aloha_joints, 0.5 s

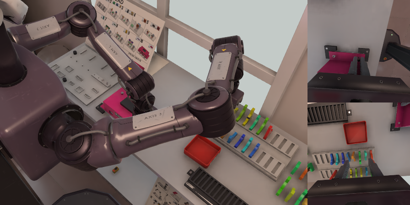R joints 112 40 -122 76 -77 20 123, 570 -310 184, 0 0 -100, -1 100 0, 55. L joints 94 -12 -116 85 -64 6 -83, 379 -110 43, 0 1 -100, -100 -1 0, 8. Torso joints 820. Base. Camera -73 -594 1038, 46 44 -77, 69 -73 0
[1.647, -0.202, -2.032, 1.477, -1.110, 0.113, -1.447, 0.07, 1.948, 0.702, -2.124, 1.329, -1.345, 0.344, 2.145, 0.50, 0.820, 0.000, 0.000, 0.000]

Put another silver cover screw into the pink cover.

[1.633, -0.207, -2.046, 1.464, -1.100, 0.105, -1.454, 0.00, 1.948, 0.702, -2.124, 1.329, -1.345, 0.344, 2.145, 0.50, 0.820, 0.000, 0.000, 0.000]
